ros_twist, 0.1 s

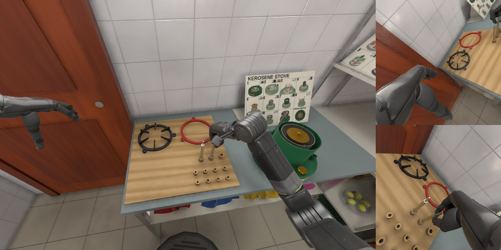R 464 -72 137, 3 2 -100, 84 55 4, 1, tips 15 34 124, 16 56 126, 7 43 72, -10 40 64, -21 39 57. L 333 417 313, 1 0 -100, -97 26 -1, 96, tips 15 12 123, 21 -106 124, 4 -106 125, -13 -107 122, -28 -104 102. Base. Head 5 45. Camera 72 9 632, 70 6 -71, 9 -100 0

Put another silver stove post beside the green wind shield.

right_twist: {linear: {x: -0.004, y: 0.004, z: 0.158}, angular: {x: 0.00, y: 0.00, z: 0.00}}
right_gripper: {position: 0.000}
right_thumb: {thumb_x: 0.000, thumb_y: 0.000, thumb_z: 0.000}
right_index: {index_x: 0.000, index_y: 0.000, index_z: 0.000}
right_middle: {middle_x: 0.000, middle_y: 0.003, middle_z: -0.017}
right_ring: {ring_x: 0.001, ring_y: 0.002, ring_z: -0.018}
right_little: {little_x: 0.000, little_y: 0.000, little_z: 0.000}
left_twist: {linear: {x: 0.000, y: 0.000, z: 0.000}, angular: {x: 0.00, y: 0.00, z: 0.00}}
left_gripper: {position: 0.096}
left_thumb: {thumb_x: 0.000, thumb_y: 0.000, thumb_z: 0.000}
left_index: {index_x: 0.000, index_y: 0.000, index_z: 0.000}
left_middle: {middle_x: 0.000, middle_y: 0.000, middle_z: 0.000}
left_ring: {ring_x: 0.000, ring_y: 0.000, ring_z: 0.000}
left_little: {little_x: 0.000, little_y: 0.000, little_z: 0.000}
cmd_vel: {linear: {x: 0.000, y: 0.000}, angular: {z: 0.00}}
head: {pan: 0.00, tilt: 0.00}
